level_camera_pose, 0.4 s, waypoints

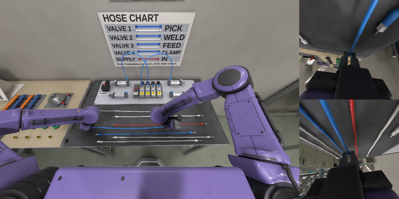R 182 639 240, 67 75 -2, 3 0 100, 13. L -437 639 229, -62 79 -6, 9 0 -100, 13. Base. Head 0 54. Camera 683, 0 81 58, 100 0 0
R546660310567575498503500600013 L391660307438579494509500400013 B500500500 E500500

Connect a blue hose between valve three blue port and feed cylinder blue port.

R551640321543590492517500598000 L412640318477597491533500406000 E499500
